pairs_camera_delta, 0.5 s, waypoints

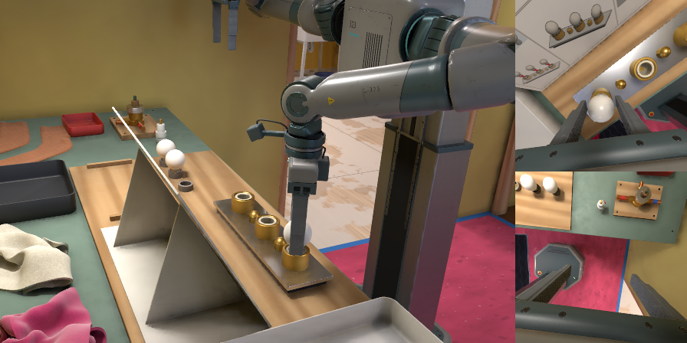R -105 -404 1627, -4 92 39, -39 -37 84, 128. L 71 121 950, -4 92 39, 7 -38 92, 61. Base. Camera 567, 4 -92 -39

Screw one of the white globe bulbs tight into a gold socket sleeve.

R: position x=+0 y=+0 z=+0 | L: position x=+2 y=+0 z=-1 rotation rx=+2.6 ry=-54.1 rz=-22.9 | base forward=+0 left=+0 turn_left=+0.0
